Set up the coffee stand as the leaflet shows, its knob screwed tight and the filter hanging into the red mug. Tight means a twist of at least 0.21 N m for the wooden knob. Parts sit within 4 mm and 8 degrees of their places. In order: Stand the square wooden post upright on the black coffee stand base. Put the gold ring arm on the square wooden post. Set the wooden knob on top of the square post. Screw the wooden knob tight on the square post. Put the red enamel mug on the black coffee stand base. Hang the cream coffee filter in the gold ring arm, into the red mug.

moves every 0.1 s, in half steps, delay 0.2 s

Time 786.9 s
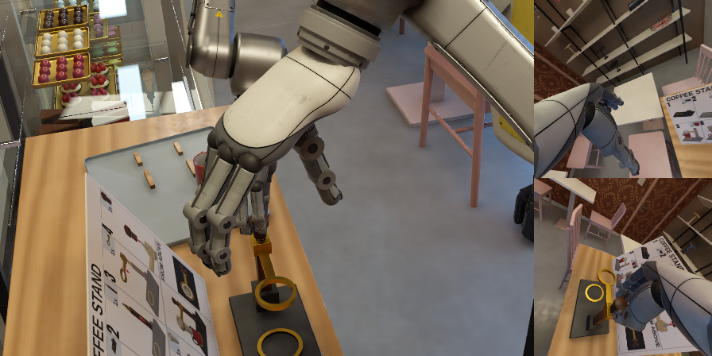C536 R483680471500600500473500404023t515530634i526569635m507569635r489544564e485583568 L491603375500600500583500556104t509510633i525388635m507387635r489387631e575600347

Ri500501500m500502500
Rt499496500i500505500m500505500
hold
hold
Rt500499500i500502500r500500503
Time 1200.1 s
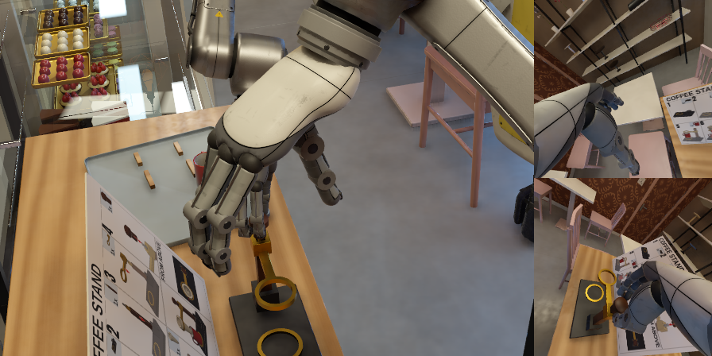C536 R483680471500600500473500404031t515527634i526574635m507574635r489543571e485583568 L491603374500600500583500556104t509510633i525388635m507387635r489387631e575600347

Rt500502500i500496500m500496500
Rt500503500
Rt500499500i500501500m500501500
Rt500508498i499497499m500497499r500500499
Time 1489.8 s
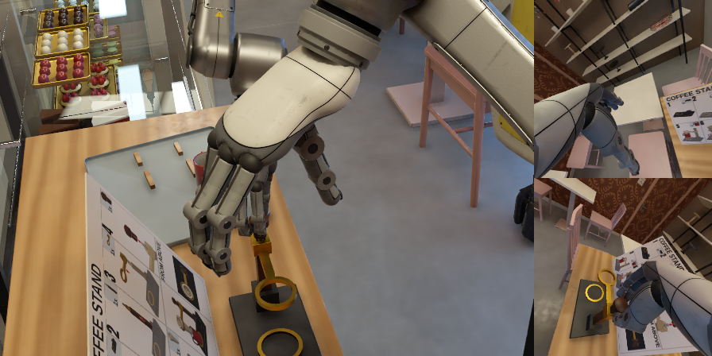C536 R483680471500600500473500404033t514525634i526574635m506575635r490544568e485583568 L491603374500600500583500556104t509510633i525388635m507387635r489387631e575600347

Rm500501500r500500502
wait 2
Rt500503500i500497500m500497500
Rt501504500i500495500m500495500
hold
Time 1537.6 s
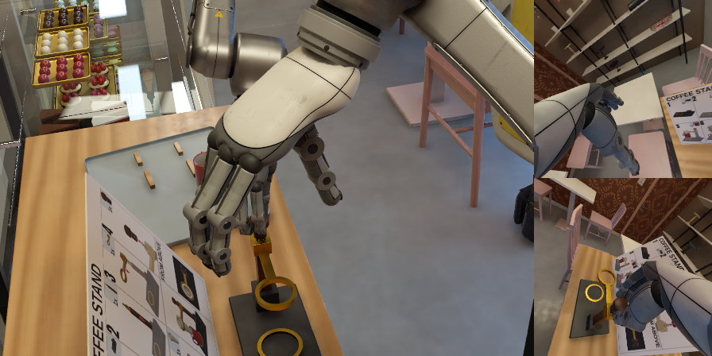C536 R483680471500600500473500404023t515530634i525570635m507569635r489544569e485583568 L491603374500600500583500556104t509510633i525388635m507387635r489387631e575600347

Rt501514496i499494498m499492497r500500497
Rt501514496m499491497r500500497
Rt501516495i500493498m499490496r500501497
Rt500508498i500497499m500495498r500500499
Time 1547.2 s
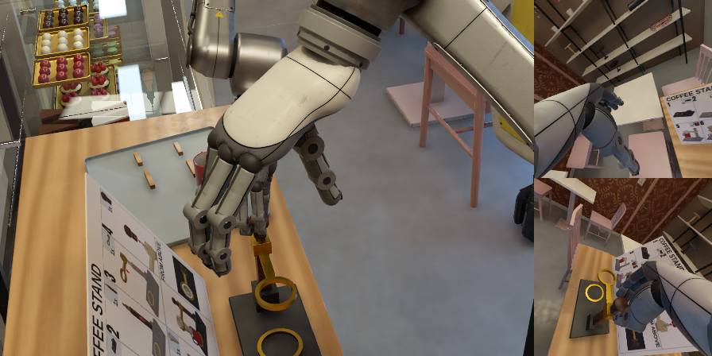C536 R483680471500600500473500404031t515527634i525573636m507574635r489544566e485583568 L491603374500600500583500556104t509510633i525388635m507387635r489387631e575600347

hold
Rr500500502
hold
hold
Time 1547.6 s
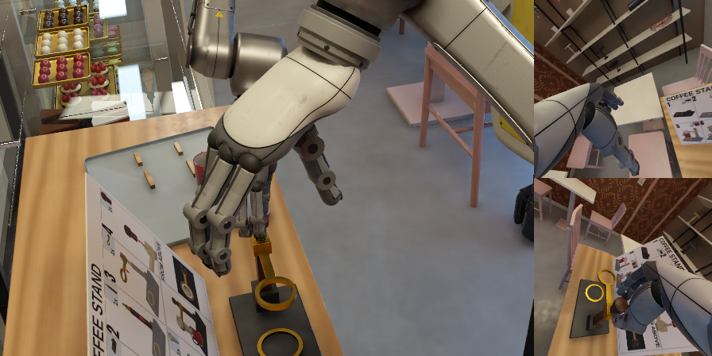C536 R483680471500600500473500404036t514525634i526577636m507576635r489544571e485583568 L491603374500600500583500556104t509510633i525388635m507387635r489387631e575600347

Rt500503500i500495499m500497500
Rt501504500i500494499m500496500
Ri500494500m500496501
Rt500503500i500496500m500496500
Rt500503500m500496500
hold
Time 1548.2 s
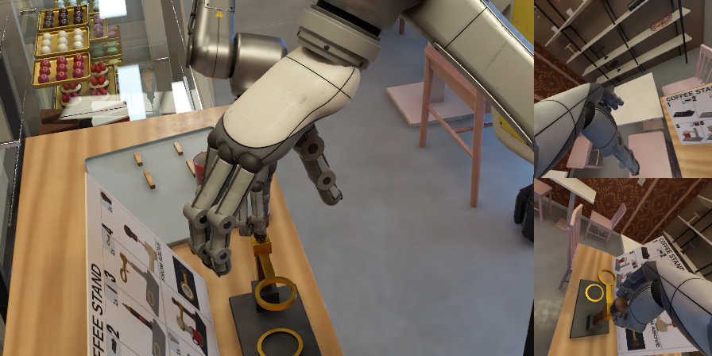C536 R483680471500600500473500404027t515528634i526571635m507572636r489544571e485583568 L491603375500600500583500556104t509510633i525388635m507387635r489387631e575600347

Rt500506499i499496499m500496499r500500499
Rt501515496i498492498m499493497r500500497
Rt502523492i498489496m499489495
Rt502521493i499490497m499490496r500500497
Rt502521494i499489497m500489496r500500497
Rt501510498i499494499m500495499r500500499
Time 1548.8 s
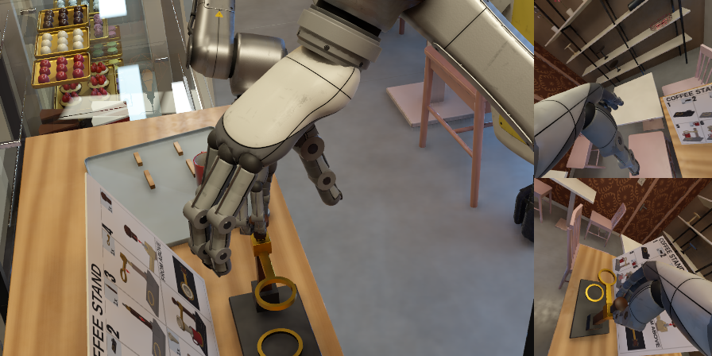C536 R483680471500600500473500404022t515531633i526568635m506569635r489544568e485583568 L491603375500600500583500556104t509510633i525388635m507387635r489387631e575600347

Rt500499500i499500500m500501500r500500502
Ri499501500r500500502
Ri500501500
Rt500500499i500501500m500501500
Rt500499500i500501500m500501500
Rt499496500i500504500m500505500
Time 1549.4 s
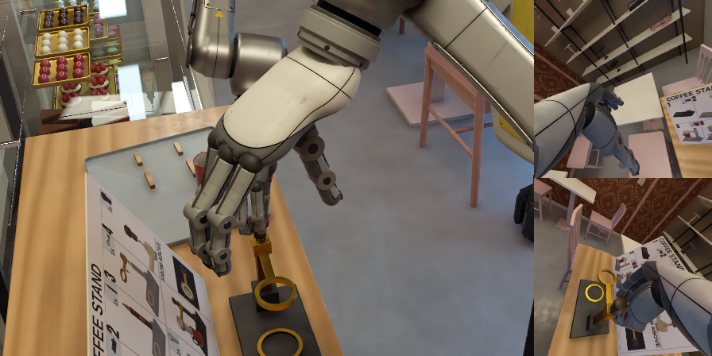C536 R483680471500600500473500404026t515528633i525570635m506571635r489544569e485583568 L491603374500600500583500556104t509510633i525388635m507387635r489387631e575600347

Rm500504500
Ri500504500m500504500r500500501
Ri500503500r500500502
hold
Rm500501500
Ri500501500r500500501
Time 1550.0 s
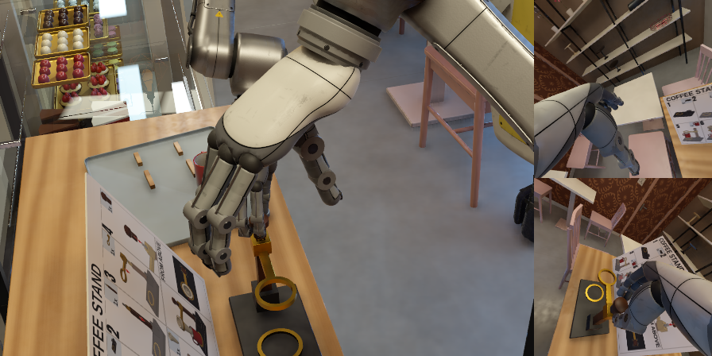C536 R483680471500600500473500404036t514525634i526576635m506577635r489544571e485583568 L491603374500600500583500556104t509510633i525388635m507387635r489387631e575600347

hold
Rt500502501i500496500m500497500
Rt501504501i500495500m500495500
Ri500495500
Rt501505500i500495500m500495500
Rt500503499i500499500m500499500
Rt501510498i499496499m500496499r500500498
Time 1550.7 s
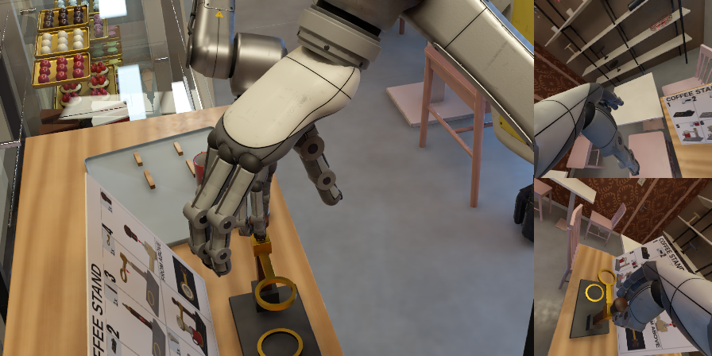C536 R483680471500600500473500404027t515528635i526571635m506572635r489544571e485583568 L491603374500600500583500556104t509510633i525388635m507387635r489387631e575600347

Rt502519495i499492498m500493497r500500497
Rt502523493i499489497m500490496r500500497
Rt502521493r500500497
Rt501520494m500490497r500500497
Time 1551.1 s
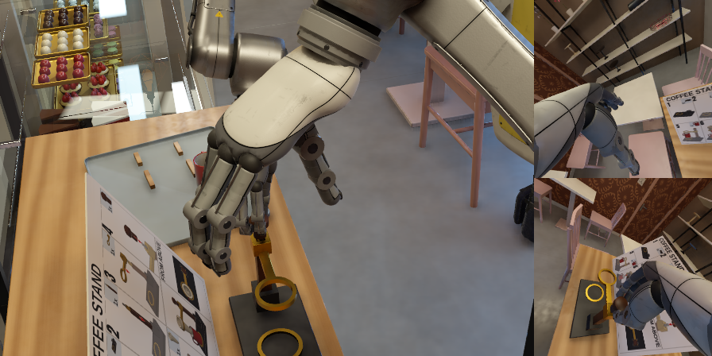C536 R483680471500600500473500404022t515532634i526569635m507570635r489544568e485583568 L491603375500600500583500556104t509510633i525388635m507387635r489387631e575600347

Rt501517495m500491497r500500497
Rt501516495i498491497m500492497r500500497
Rt501514496i498492498m499493498r500501497
Rt500507498i499496499m500497499r500500499
Rt500501500i501500500m501500500r500500502
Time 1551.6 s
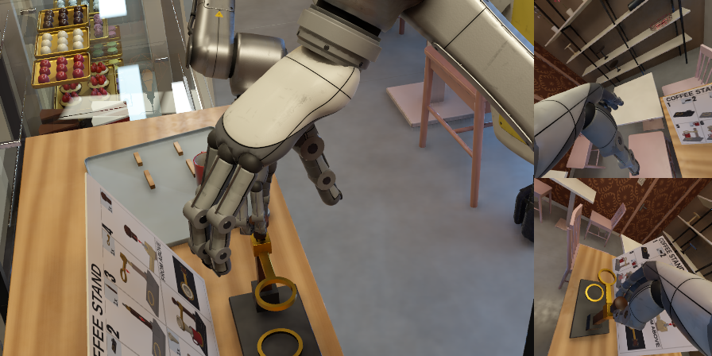C536 R483680471500600500473500404022t515531634i526569635m507570635r489544564e485583568 L491603374500600500583500556104t509510633i525388635m507387635r489387631e575600347

Rt500501500i501501500m500501500
Rt500500499m500501500
Rt500500499i500501500m500501500
Ri500502500m500501500
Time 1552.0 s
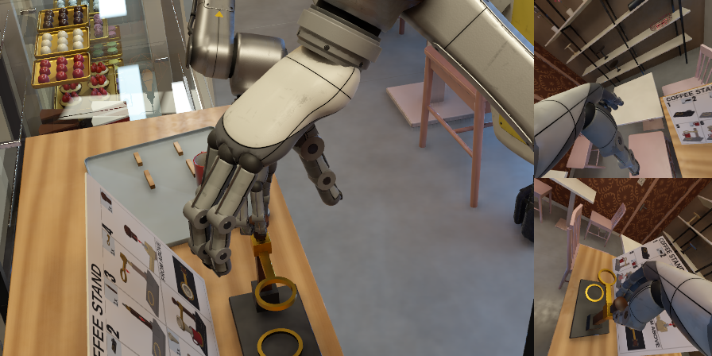C536 R483680471500600500473500404025t515529634i527570635m507571635r489544566e485583568 L491603374500600500583500556104t509510633i525388635m507387635r489387631e575600347

Rt499496500i500505500m500505500
Rt499495501i499506500m500506500r500499503
Rm500504500r500499504
Rt500498500r500500504
hold
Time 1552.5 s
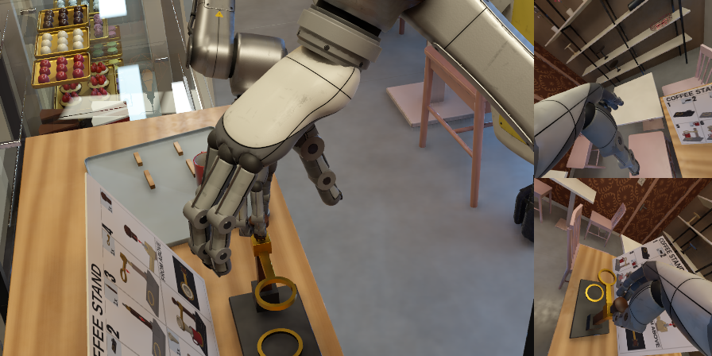C536 R483680471500600500473500404035t514525634i526576635m507576635r489543567e485583568 L491603374500600500583500556104t509510633i525388635m507387635r489387631e575600347

Rr500500502
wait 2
Rt501503500i500496500m500496500
Rt501504500i500495500m500495500
Rt501504500i500495500m500495500
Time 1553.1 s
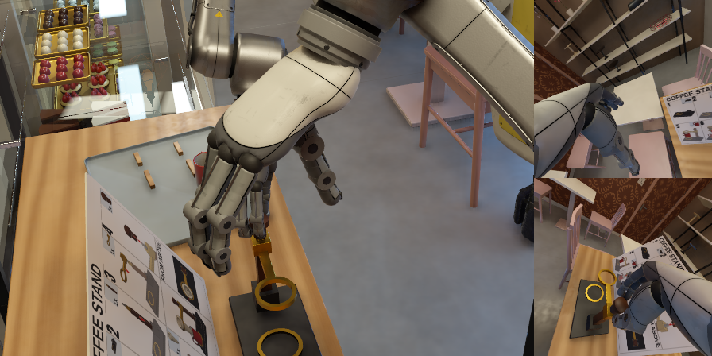C536 R483680471500600500473500404036t514524634i526577635m507577635r489543571e485583568 L491603374500600500583500556104t509510633i525388635m507387635r489387631e575600347

Rt501503500i500495500m500495500
Rt500503500
Rt500503500
Rt500504499i500498499m500497499
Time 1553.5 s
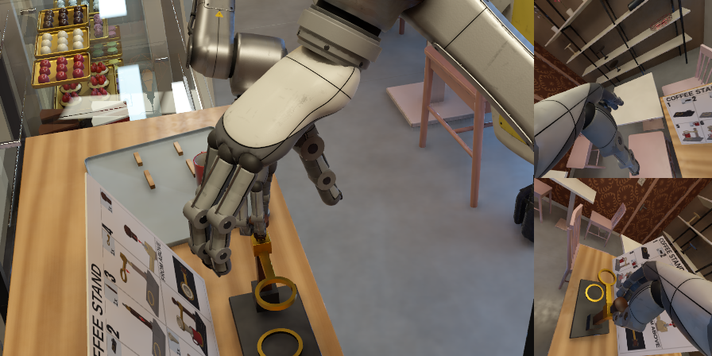C536 R483680471500600500473500404026t515529634i526570636m507571636r489543571e485583568 L491603375500600500583500556104t509510633i525388635m507387635r489387631e575600347

Rt501513497i499494498m499493497r500500497
Rt502520494i498490497m499490496
Rt502520494r500500497
Rt501520494i499490497m500490496r500500497
Rt501510498i500495499m500495499r500500499
Rt500499500i501500500m500501500r500500501
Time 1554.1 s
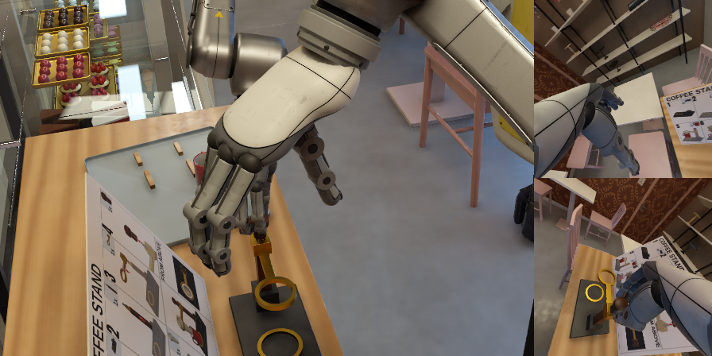C536 R483680471500600500473500404022t515531634i526568635m507569635r489543567e485583568 L491603375500600500583500556104t509510633i525388635m507387635r489387631e575600347

Ri500501500r500500502
Rt500499500i499501500
Ri499501500m500501500
Rt500499500i499502500m500501500
Rt499496500i500505500m500505500
Rt499495500
Rt500497500i500504500m500504500r500500501
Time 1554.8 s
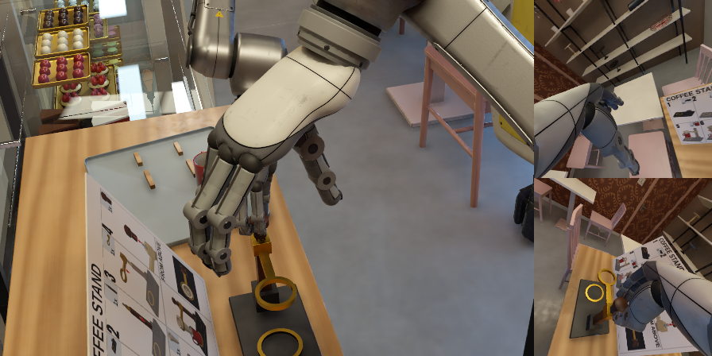C536 R483680471500600500473500404028t515528634i525572635m506572635r489543569e485583568 L491603374500600500583500556104t509510633i525388635m507387635r489387631e575600347

Ri500502500m500502500
Rr500500502
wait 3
Rt500503500i500497500m500496500
Rt501505500i500495500m500495500
Rm500495500
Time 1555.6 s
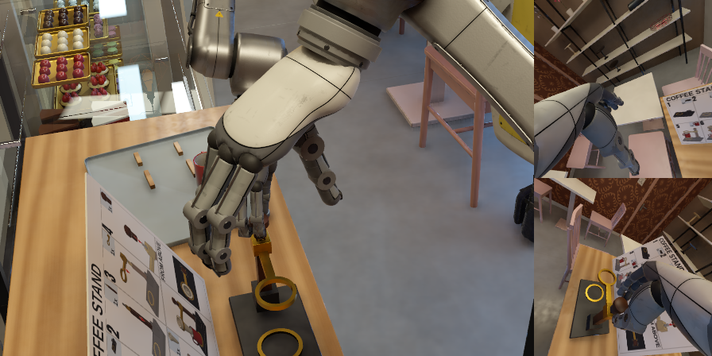C536 R483680471500600500473500404036t514524634i525576635m506576635r489543571e485583568 L491603374500600500583500556104t509510633i525388635m507387635r489387631e575600347

Rt501504500i500495500m500496500
Rt501503500
Ri500499499m500498499
Rt501512497i499495498m500494497r500501498
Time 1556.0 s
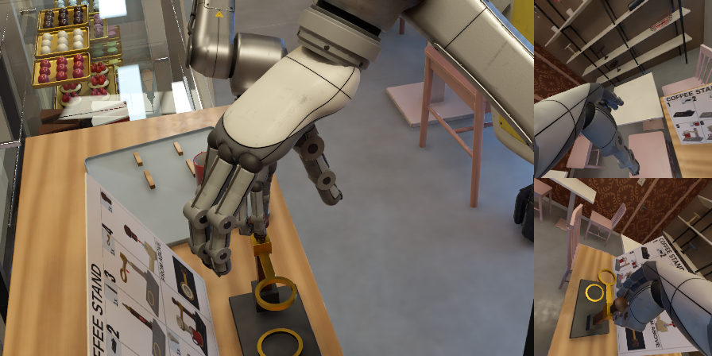C536 R483680471500600500473500404025t515529634i525570636m506571636r489543571e485583568 L491603375500600500583500556104t509510633i525388635m507387635r489387631e575600347

Rt502521494i499491497m500490496r500500497
Rt502522493i499490497m500490496r500500497
Rt502522493i499489497m500489496r500500497
Rt502522493r500500497
Rt502521493r500500497
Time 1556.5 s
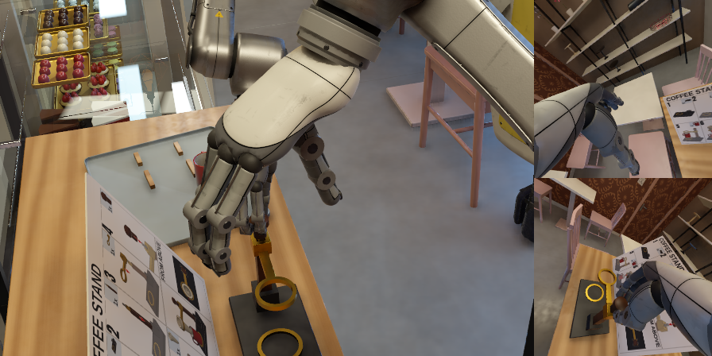C536 R483680471500600500473500404022t515531634i526569635m507569635r489544568e485583568 L491603375500600500583500556104t509510633i525388635m507387635r489387631e575600347

Rt501520494i498491498r500500497
Rt501510497i499495499m500495498r500500499
Rt500501500i500500499m500499500r500500502
Rt500499500i500501500m500501500
Ri500501500
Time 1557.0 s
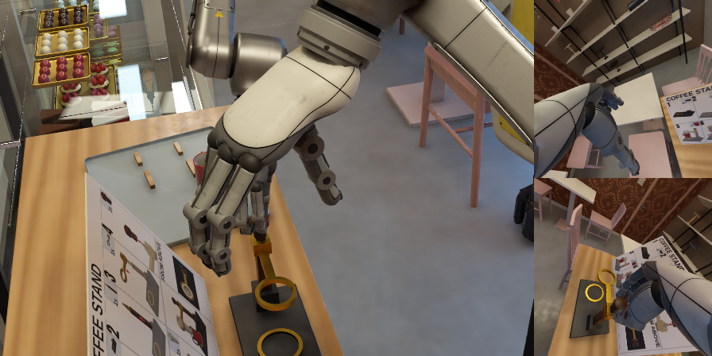C536 R483680471500600500473500404022t515531634i526569635m507569635r489544564e485583568 L491603374500600500583500556104t509510633i525388635m507387635r489387631e575600347

Ri500501500m500501500
Rt500499500i500501500m500501500
Rt499496500i500505500m500505500
Rt499495500m500507500r500500502
Ri500504500m500505500r500500503
Rt500499500i500502500r500500504
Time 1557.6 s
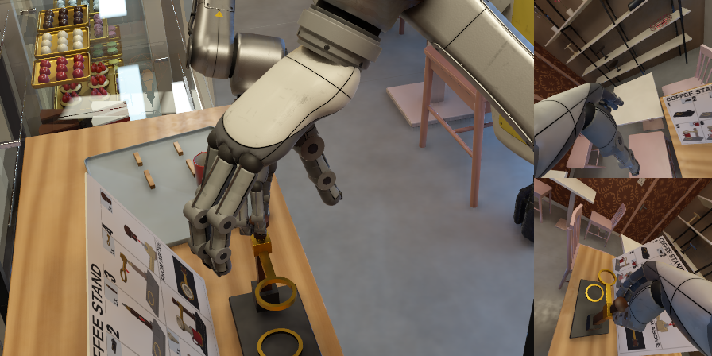C536 R483680471500600500473500404030t515527634i526573635m507573635r489544567e485583568 L491603374500600500583500556104t509510633i525388635m507387635r489387631e575600347

hold
hold
Ri500501500
hold
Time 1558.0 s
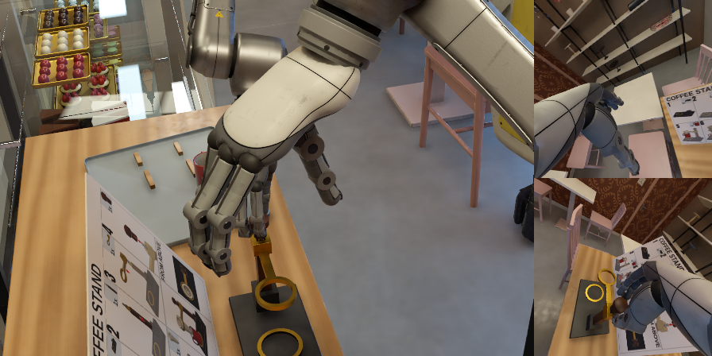C536 R483680471500600500473500404036t514525634i526576635m507577635r489544571e485583568 L491603375500600500583500556104t509510633i525388635m507387635r489387631e575600347

Rt501504500i500497500m500497500
Rt501505500m500495500
Ri500496500
Rt501504500i500496500m500495500
Rt500499500i500496500m500496500
Rt500501500i500501500m500499500
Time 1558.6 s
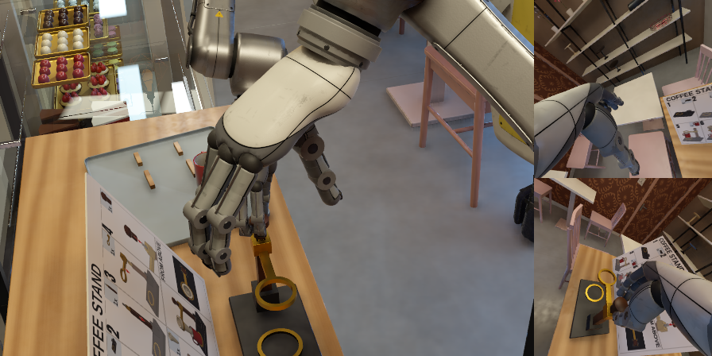C536 R483680471500600500473500404028t515529634i526573635m507572635r489544571e485583568 L491603375500600500583500556104t509510633i525388635m507387635r489387631e575600347

Rt501509498i499498499m500497498r500500499
Rt501514497i499496499m500495498r500500497
Rt501510497i499497499m500496498
Rt501511497i499496499m499494498r500500497
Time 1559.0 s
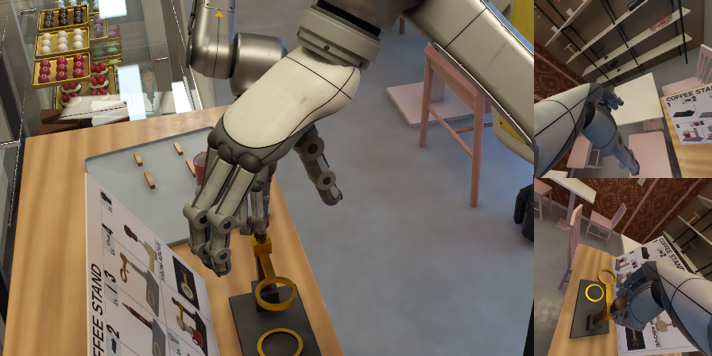C536 R483680471500600500473500404024t515531634i525570635m507570635r489544570e485583568 L491603375500600500583500556104t509510633i525388635m507387635r489387631e575600347

Rt501513497i499495499m499493498r500500497
Rt501515496i499493498m499492497r500500497
Rt501515496r500500497
Rt500508498i500497499m500496499r500500499
Rt500500499i500501500m500501500r500500502
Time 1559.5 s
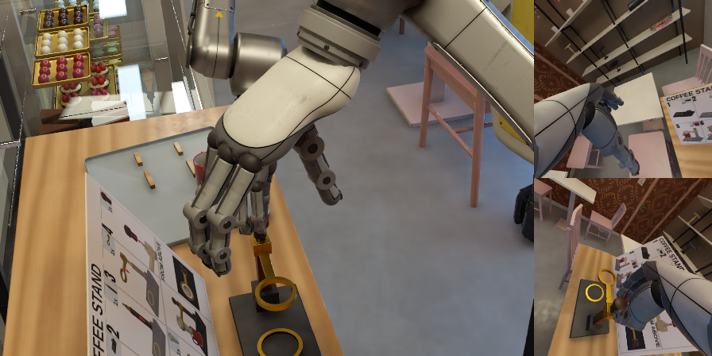C536 R483680471500600500473500404022t515531634i525569634m506569635r489544565e485583568 L491603374500600500583500556104t509510633i525388635m507387635r489387631e575600347

Rt500499500
Ri500501500m500501500
Rt500499500i500501500m500501500
Ri500502500m500502500
Rt500497500i500504500m500504500
Ri500502500
Ri500501500m500503500
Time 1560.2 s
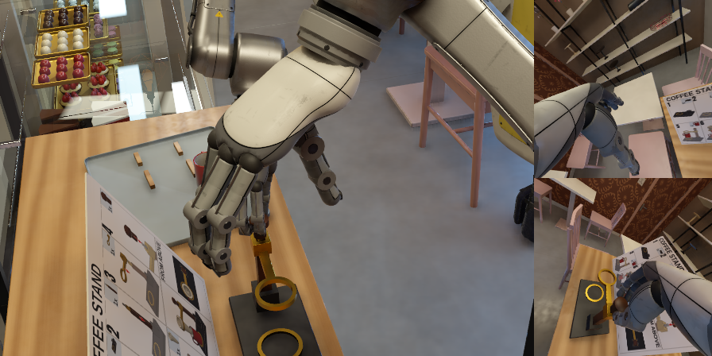C536 R483680471500600500473500404028t515528634i525572635m506572635r489544567e485583568 L491603374500600500583500556104t509510633i525388635m507387635r489387631e575600347

Ri500501500r500500502
Rt500499500i500502500m501502500r500500503
Rr500500504
Rt500499500i500502500
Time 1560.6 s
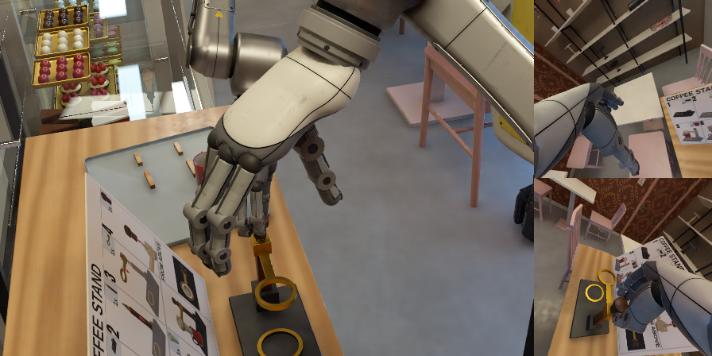C536 R483680471500600500473500404033t515526634i525574635m506575635r489544568e485583568 L491603374500600500583500556104t509510633i525388635m507387635r489387631e575600347

Ri500501500
Rt500503501i500499501m500497501
Rt501504501i500495501m500496501
Rt501504500i500497500m500495500
Rt501505500i500495500m500494500
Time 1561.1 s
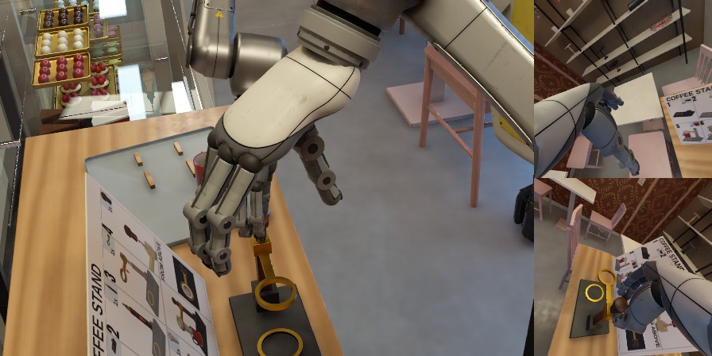C536 R483680471500600500473500404035t514526634i525576635m507576635r489544571e485583568 L491603374500600500583500556104t509510633i525388635m507387635r489387631e575600347

Rt500504499i500499500m500498499
Rt501511497i500495499m500496498r500500499
Rt502519494i499492497m499492496r500500497
Rt502522493i499490497m499490496
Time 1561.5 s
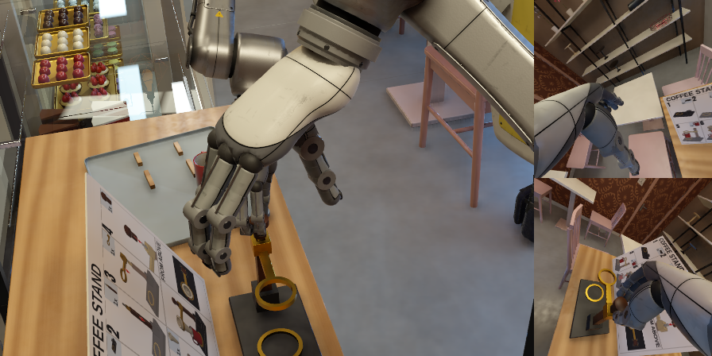C536 R483680471500600500473500404025t515530635i525571635m507571636r489544571e485583568 L491603375500600500583500556104t509510633i525388635m507387635r489387631e575600347

Rt501515496i499494499m499493498r500500497
Rt501515496i499494499r500500497
Rt501515496m500494498r500500497
Rt501514496i499495498r500500497
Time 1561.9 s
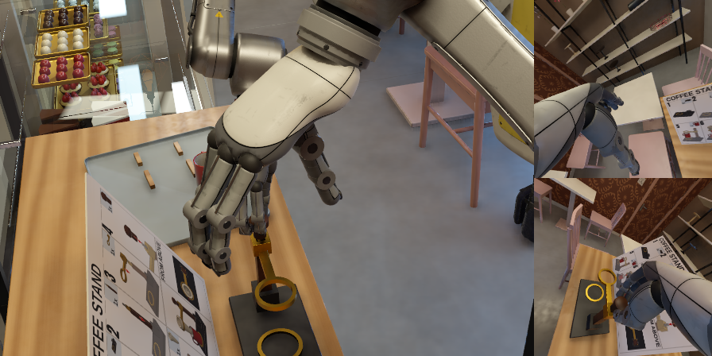C536 R483680471500600500473500404022t515532634i525570635m506570635r489544568e485583568 L491603375500600500583500556104t509510633i525388635m507387635r489387631e575600347

Rt500513496m500495498r500501497
Rt500507498i500498499m500497499r500500499
Rt500501500i500500501m499500500r500500502
Rt500499500m500501500
Ri500501500
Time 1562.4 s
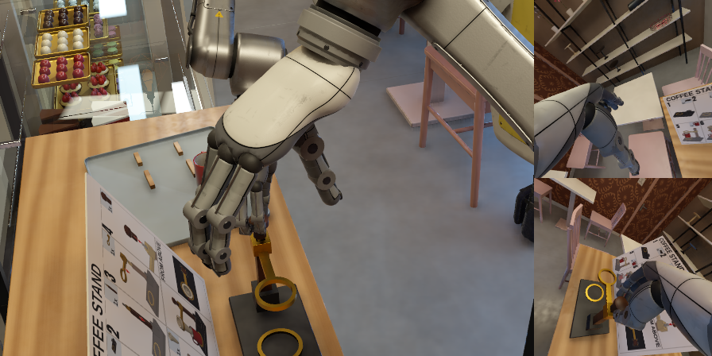C536 R483680471500600500473500404023t515531634i525570635m506570635r489544564e485583568 L491603375500600500583500556104t509510633i525388635m507387635r489387631e575600347

Rt500500499m500501500
Rt500499500i500502500m500502500
Rt499496500i500505500m500505500
Rt499495500r500499503
Rt499496500r500499504
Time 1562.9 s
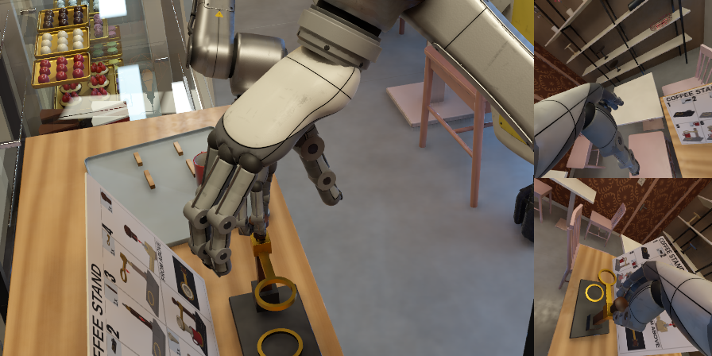C536 R483680471500600500473500404028t515528634i526572635m506572635r489544566e485583568 L491603374500600500583500556104t509510633i525388635m507387635r489387631e575600347

Rt500499500m501501500r500500504
Ri500501500
hold
Rr500500501
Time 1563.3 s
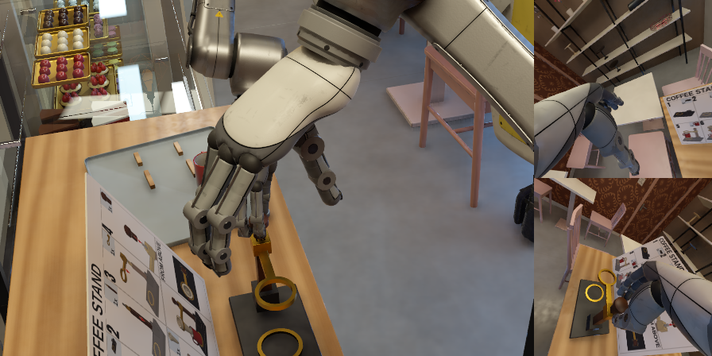C536 R483680471500600500473500404036t514524634i526576635m506576635r489543570e485583568 L491603374500600500583500556104t509510633i525388635m507387635r489387631e575600347

hold
Rt501503500i500497500m500497500
Rt501505500i500496500m500495500
Ri500496500
Rt501504500i500496500m500495500
Rt500501500i500496500
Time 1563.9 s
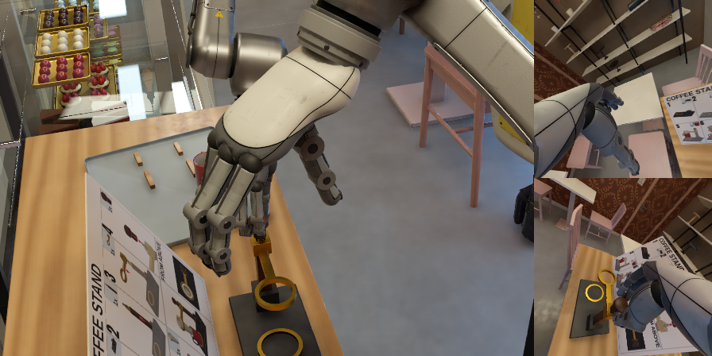C536 R483680471500600500473500404028t515529634i526573635m507572635r489544571e485583568 L491603375500600500583500556104t509510633i525388635m507387635r489387631e575600347

Rt500504499i500499500m500498499
Rt501512497i499496499m499495498r500500497
Rt502520494i499493497m499492496
Rt501515495i499495498m500493497r500500497
Rt501515496i499494498m500492497r500500497
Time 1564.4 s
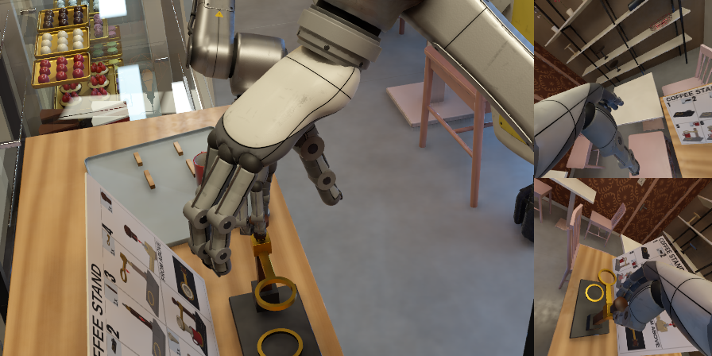C536 R483680471500600500473500404024t515530634i525570635m507570635r489544571e485583568 L491603374500600500583500556104t509510633i525388635m507387635r489387631e575600347

Rt501515496r500500497
Rt501515497r500500497
Rt501515496r500500497
Rt500508498i500497499m500496499r500500499
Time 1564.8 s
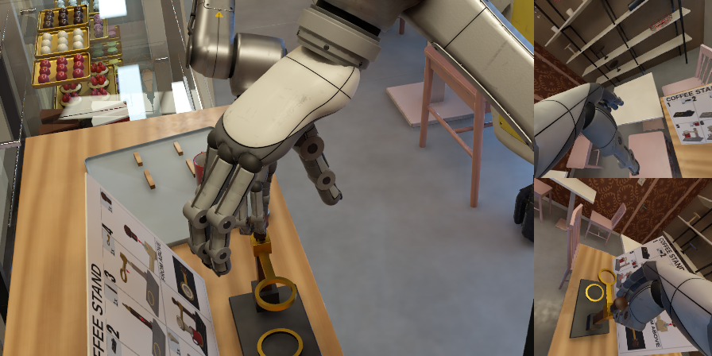C536 R483680471500600500473500404022t515532634i525570634m507570635r489544565e485583568 L491603375500600500583500556104t509510633i525388635m507387635r489387631e575600347

Rt500500499i500499500m500499500r500500502
Rt500499500i500501500m500501500
hold
Rt500500499i500502500m500501500
Rt500500499i500502500m500502500
